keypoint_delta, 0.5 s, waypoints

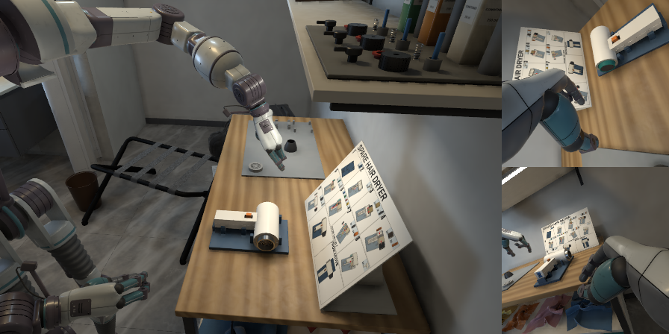R -272 661 481, 40 50 77, 92 -25 -32, 6, tips 22 45 153, 30 71 155, 6 71 154. L 95 567 910, 31 89 33, -38 -20 90, 48, tips 21 -11 153, 21 -105 155, 8 -54 93. Base. Camera 728, 1 56 83, 100 -2 0

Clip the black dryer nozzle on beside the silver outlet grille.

R500500500496501501505499499t500501499i500500500m500500500 L532557653502449554558440581t500500500i500501500m500500500 B500500500
